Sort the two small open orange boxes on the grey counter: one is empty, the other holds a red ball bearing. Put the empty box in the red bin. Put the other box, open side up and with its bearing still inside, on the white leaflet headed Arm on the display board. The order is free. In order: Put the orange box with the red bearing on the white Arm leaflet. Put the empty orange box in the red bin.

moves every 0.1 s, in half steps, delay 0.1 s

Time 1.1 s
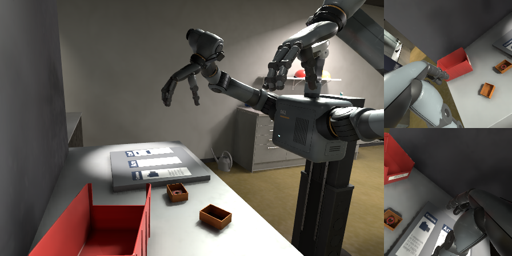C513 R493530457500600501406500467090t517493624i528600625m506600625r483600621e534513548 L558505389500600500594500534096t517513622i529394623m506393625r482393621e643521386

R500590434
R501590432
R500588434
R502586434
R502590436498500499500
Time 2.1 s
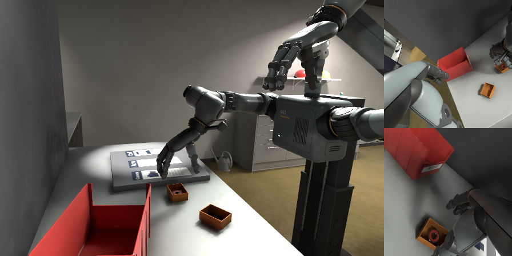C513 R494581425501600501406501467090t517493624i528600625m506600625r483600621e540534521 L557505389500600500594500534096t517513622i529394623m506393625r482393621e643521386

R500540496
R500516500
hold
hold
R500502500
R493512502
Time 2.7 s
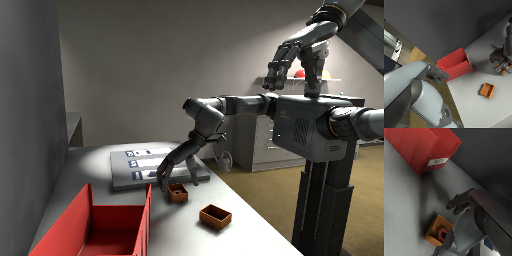C513 R493584425500600500406500467090t517493624i528600625m506600625r483600621e541536520 L558505389500600500594500534096t517513622i529394623m506393625r482393621e643521386

R488524504
R488530504
R492528503
R497516501
hold
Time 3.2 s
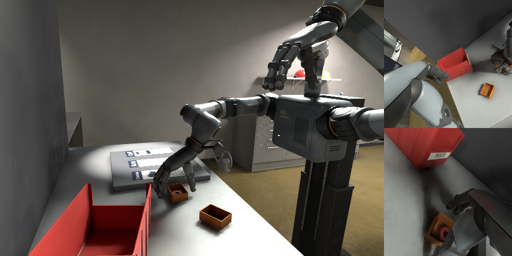C513 R491591425500600500406500467090t517493624i528600625m506600625r483600621e541539520 L557505389500600500594500534096t517513622i529394623m506393625r482393621e643521386

hold
hold
R500500500t500502500i500497500m500497500r500498500
R500502500t500508500i499491500m500492500r501492500
R500504500t500511500i499488500m500488500r501488500
Rt500510499i499488500m500488500r501488500
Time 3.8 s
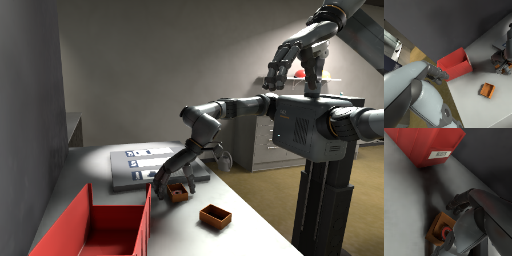C513 R491591425500600500406500467080t517498624i528594625m506595625r483595621e541539520 L557505389500600500594500534096t517513622i529394623m506393625r482393621e643521386

R499502502t500509499i499488500m500488500r501489500
R499502502t500511500i499488500m500488500r501488500
R500502500t499512500i499488500m500488500r501488500
Rt500512500i499490500m500489500r501488500
Rt499500500i500499500m500495500r500495500
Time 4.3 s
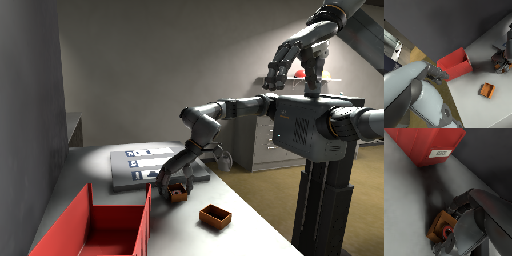C513 R491592425500600500406500467047t517513624i526576625m506577625r485577621e541539519 L557505389500600500594500534096t517513622i529394623m506393625r482393621e643521386

Rt500502500i500498500m500500499r500499500
R502492501500504500500t501510499i500496499m500500499r500499499
R501480503500508500500t501518498i499492499m500498499r500498499
R499468504500518500500t501518497i499491498m500496499
R498462506500528500500t501519497i499489498m500494499r500498500
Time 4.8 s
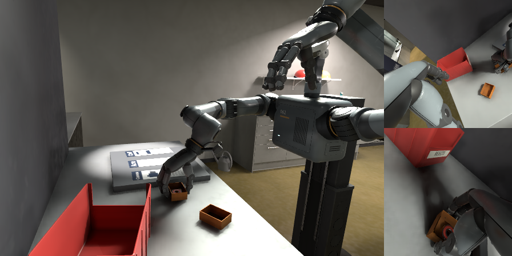C513 R491589426500600500404500471045t517514624i526575625m506576624r485575621e542537518 L557505389500600500594500534096t517513622i529394623m506393625r482393621e643521386

R496454511500534500500i499488498m500493499
R492450520500536500500
R485454537502536501500m500494499
R480462550502536501500r500497499
R476476560500536500500
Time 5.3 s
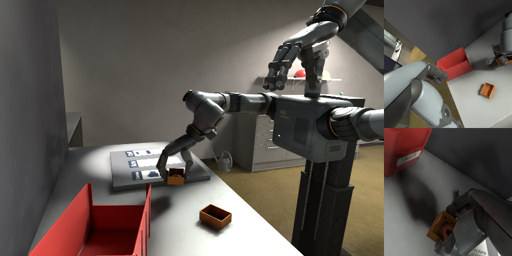C513 R489577432500600500400500503044t517514623i526575625m506575625r485575621e543530517 L558505389500600500594500534096t517513622i529394623m506393625r482393621e643521386

R477488564500536500500
R476496566502536501500
R477500564503536499500
R475502563501538498500
R477502564500536500500
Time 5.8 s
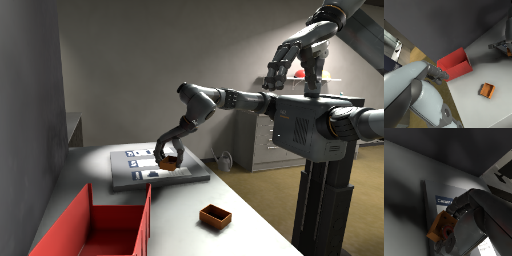C513 R482575449500600500407500537044t517514623i526575625m506575625r485574621e539528524 L557505389500600500594500534096t517513622i529394623m506393625r482393621e643521386

R476502566502536501500
R476502566503536499500e491508518
R475502563501536498500
R475502563500536500500
R477502564502536501500
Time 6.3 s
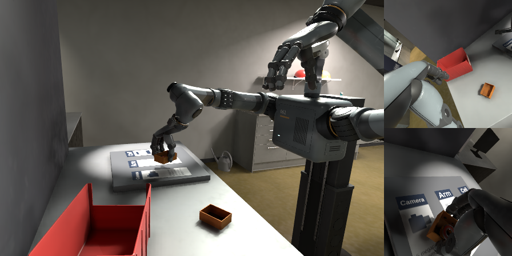C513 R475576466500600499425501566044t517514623i526575625m506575625r485574621e536529530 L557505389500600500594500534096t517513622i529394623m506393625r482393621e643521386

R477502564502536501500
R478506562500538500500
R479512558500536500500
R481516548500536500500
R485522537503534499500
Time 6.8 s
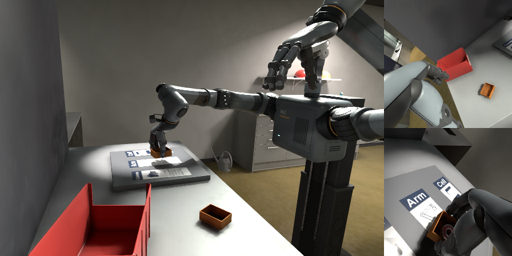C513 R469578483500600499452500588044t517514623i526575625m506575625r485574621e535531532 L557505389500600500594500534096t517513622i529394623m506393625r482393621e643521386

R491524522503524499500
R497524512500512500500
R500514506500504500500
hold
hold
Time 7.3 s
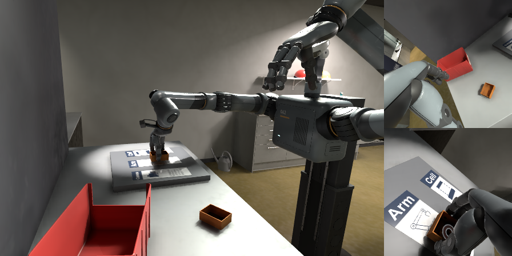C513 R467583487500600500467500594044t517514623i526575625m506575625r485574621e536533530 L557505389500600500594500534096t517513622i529394623m506393625r482393621e643521386

hold
R501508496
R501514496r500499500
R501516498
R500512500
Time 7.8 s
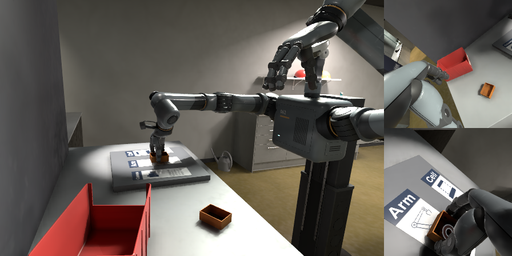C513 R468585487500600500466500594044t517514623i526575625m506575625r485575621e536534529 L557505389500600500594500534096t517513622i529394623m506393625r482393621e643521386

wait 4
Rt501509499i500494499m500497499r500499500
Rt501500500i500499500m500499500r500499500
R500498500t500499500i500501500m500501500r500501500
Rt500499500i500502500m500502500r500502500
R500498500t500499500i500503500m500503500r500503500
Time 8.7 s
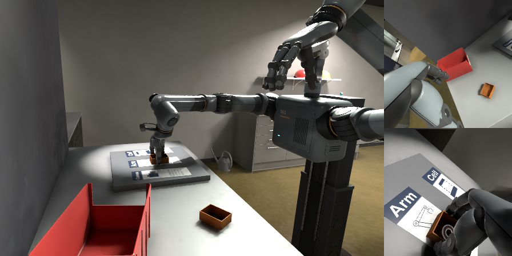C513 R468586487500600500466500594048t517512624i526576625m506576625r485575621e536534529 L557505389500600500594500534096t517513622i529394623m506393625r482393621e643521386

Rt500498500i500503500m500503500r500504500
Rt500493500i501509500m500509500r499510500
R499498502t500489500i501514500m500514500r499514500
Rt500488500i501515500m500515500r499515500
Rt500493500
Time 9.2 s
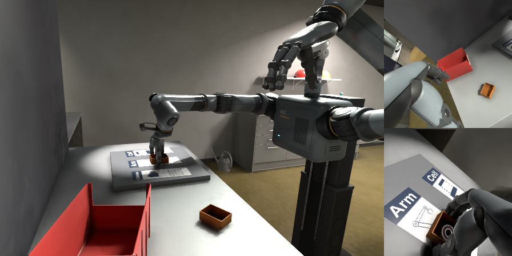C513 R467585487500600500466500594072t517502624i528590625m506590625r484590621e536534529 L557505389500600500594500534096t517513622i529394623m506393625r482393621e643521386

hold
hold
Lm500507500r500502500
Lm500533495r502520501
Lm500556474r504551488
Li500501500m500552458r505563459
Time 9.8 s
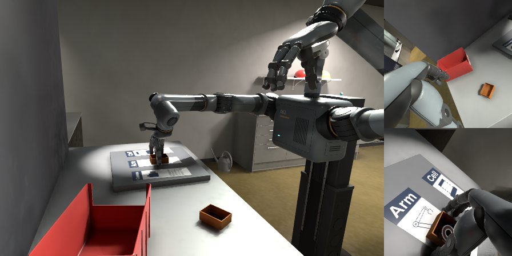C513 R467585487500600500466500594080t517499624i528595625m506595625r483595621e536534529 L557505389500600500594500534093t517513622i529394623m506414623r483405622e643521386

Lm500530460r503545449
hold
Lm500503492
Lm500501494r500501494
R502496501 L497504501t500497501i499506502r500499496
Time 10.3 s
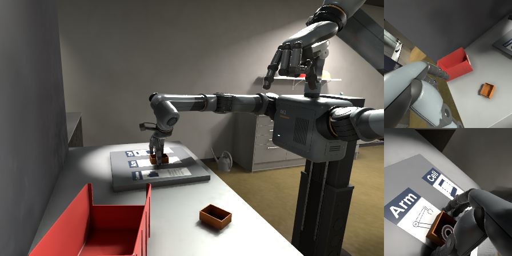C513 R467585487500600500466500594080t517499624i528595625m506595625r483595621e536534529 L557505389500600500594500534071t517513622i529395624m506456579r487460571e643521386

R502478501 L488522504497496497500t500495501
R500454500 L473542509491492494500
R498428499 L459564512485488490500t500497501i500502500
R498410499 L449580514479484487500t500498501
R498414499 L444588517477482487500
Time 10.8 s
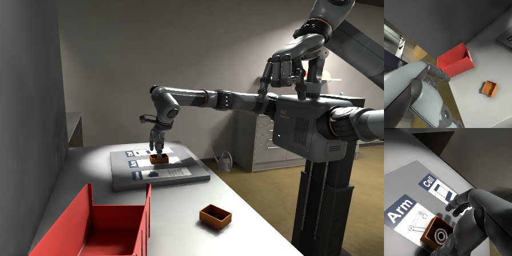C513 R468574487500600500466500594080t517499624i528595625m506595625r483595621e537527528 L551516390506600493591497541063t517508623i528402625m506456575r487460567e637524385

R500432500 L443590518478482485500
R500462500 L443590518480482486500e440514504
L441590518480484486500e441510509
R499500502 L444590517477484487500e439506512
L444590517477482487500e431510518
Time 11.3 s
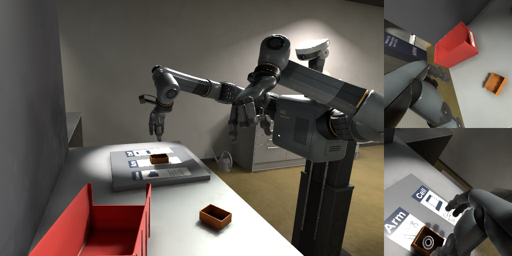C513 R468562487500600500466500594080t517499624i528595625m506595625r483595621e539522525 L536540394523594476582495556061t517507624i528401625m506456575r487460567e620529387

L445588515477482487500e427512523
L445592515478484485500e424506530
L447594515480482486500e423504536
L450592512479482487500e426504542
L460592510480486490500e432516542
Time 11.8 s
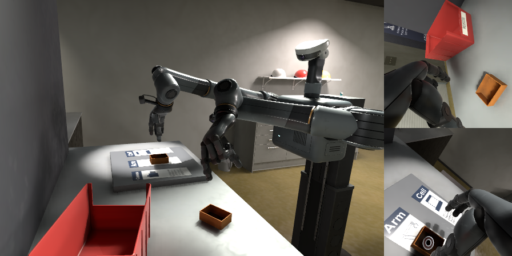C513 R468562487500600500466500594080t517499624i528595625m506595625r483595621e539522525 L522564398541583463570496571061t517506624i528401625m506456575r487460567e599531395

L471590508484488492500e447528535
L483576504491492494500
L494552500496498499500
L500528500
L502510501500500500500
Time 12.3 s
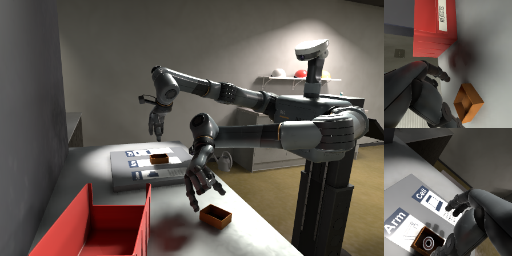C513 R467562487500600500466500594080t517499624i528595625m506595625r483595621e539522525 L516583399549576458564500576061t517506624i528401625m506456575r487460567e591537401

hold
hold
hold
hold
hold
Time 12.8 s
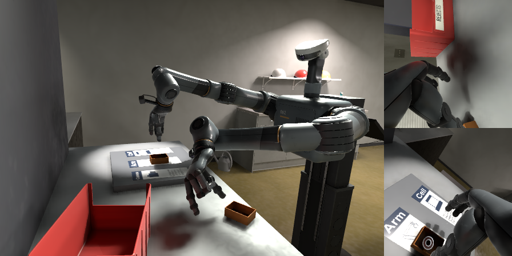C513 R467562487500600500466500594080t517499624i528595625m506595625r483595621e539522525 L516584399549576458564500577061t517506624i528401625m506456575r487460567e591537401

L517500505e509488493
L537500510500498500500e519476486
L556500516500496500500e526462482
L566502518500496500500e531456482
L566510518e533460483
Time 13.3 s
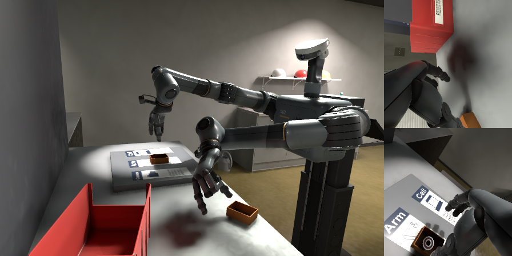C513 R467562487501600500466500594080t517499624i528595625m506595625r483595621e539522525 L527584402550576459563501578061t517506624i528401625m506456575r487460567e597530397

L556520516503496499500e523466490
L533528509e506472502
L511528504e494478509
L499518502
L500506500500500500500
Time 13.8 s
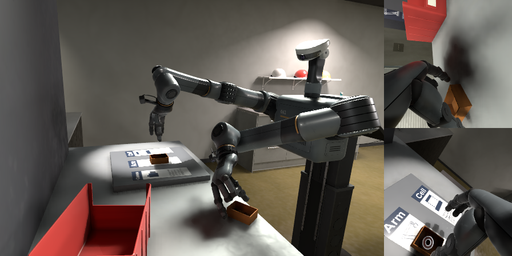C513 R468562487500600500466500594080t517499624i528595625m506595625r483595621e539522525 L534590404551577460562500579061t517506624i528401625m506456575r487460567e599523397

hold
hold
L500500500
Lt500498500i500503500
Lt500493500i499509500
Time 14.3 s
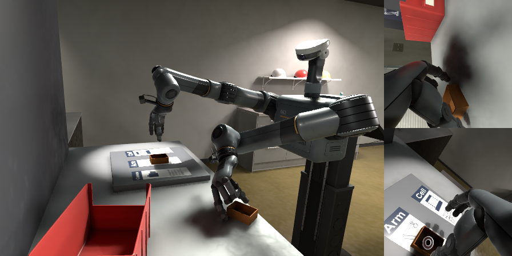C513 R468562487500600500466500594080t517499624i528595625m506595625r483595621e539522525 L534590404550577460562500579060t517506624i528402625m506456575r487460567e599523397

Lt500489500i499512500
Lt500490500i499511500
Lt500491500i499511500
Lt500490500i499512500
Lt500491500i499511500
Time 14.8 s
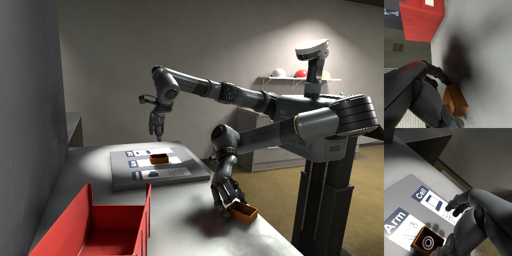C513 R468562487500600500466500594080t517499624i528595625m506595625r483595621e539522525 L534590404550577460562500578040t517493624i527418625m506456575r487460567e599523397

Lt499492500i499511500
Lt500498500i500502500
Li499506499r500500499
Lt501491499i499511497m500500497r500500497
Lt502485498i499516496
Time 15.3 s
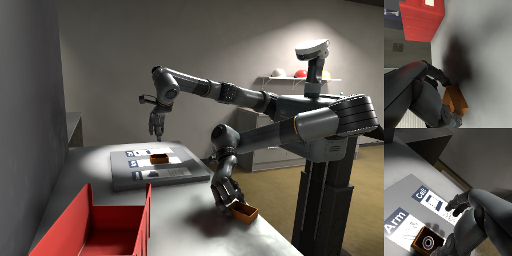C513 R468562487500600500466500594080t517499624i528595625m506595625r483595621e539522525 L534590404550577460562500578031t517489624i526426625m506456575r487459567e599523397

Lm500500497r500500497
Lt502481497i499517496m500500497r500500497
Lm500500497r500500497
Lm500500497r500500497
Lt503483498m500500497r500500497
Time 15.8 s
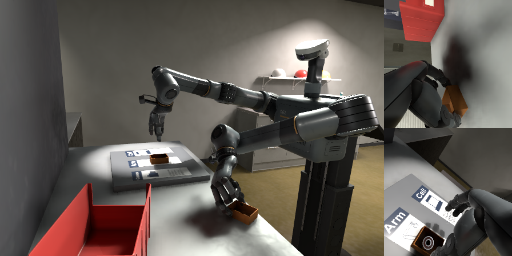C513 R468562487500600500466500594080t517499624i528595625m506595625r483595621e539522525 L534590404550577460562500578029t515487624i526427625m506456569r487459562e599523397

hold
Lt504483498i499518496m500500497r500499497
hold
L500498500
L500486500m500499498r500499499
L498470499
